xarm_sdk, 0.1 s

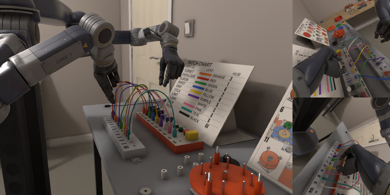R 334 -145 155, 28 15 -95, -49 87 -1, 9, tips 15 29 125, 15 64 125, 7 43 74, -10 40 66, -21 39 59. L 491 9 186, -25 -14 -96, -49 87 0, 8, tips 15 -30 124, 15 -64 125, 7 -43 74, -10 -40 66, -21 -39 60. Base. Camera 554 -814 316, -15 96 -22, 99 15 0
right.set_servo_cartesian([334.2, -145.0, 154.7, -179.5, 18.2, -150.2])
right.set_gripper_position(84)
right.move_thumb(14.9, 29.4, 124.7)
right.move_index(15.4, 64.3, 125.3)
right.move_middle(6.6, 43.5, 74.0)
right.move_ring(-9.6, 40.3, 65.6)
right.move_little(-21.4, 39.2, 59.4)
left.set_servo_cartesian([491.1, 9.0, 185.8, -179.8, -16.7, -150.7])
left.set_gripper_position(74)
left.move_thumb(14.9, -30.1, 124.4)
left.move_index(15.2, -63.7, 125.3)
left.move_middle(6.7, -43.2, 73.7)
left.move_ring(-9.7, -40.0, 65.8)
left.move_little(-21.0, -38.9, 59.6)
base.move(0.0, 0.0, 0.0)

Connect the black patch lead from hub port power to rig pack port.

right.set_servo_cartesian([315.5, -116.1, 174.0, -179.7, 16.1, -150.2])
right.set_gripper_position(86)
right.move_thumb(15.6, 29.7, 124.6)
right.move_index(15.3, 64.6, 125.3)
right.move_middle(6.6, 43.5, 73.7)
right.move_ring(-9.7, 40.2, 65.2)
right.move_little(-20.9, 39.3, 58.8)
left.set_servo_cartesian([489.6, 6.8, 198.9, -180.0, -12.7, -150.6])
left.set_gripper_position(73)
left.move_thumb(15.5, -30.0, 124.4)
left.move_index(15.8, -63.5, 125.2)
left.move_middle(6.6, -42.8, 73.1)
left.move_ring(-9.7, -40.5, 65.1)
left.move_little(-21.0, -39.2, 60.0)
base.move(0.1, -0.1, 0.0)
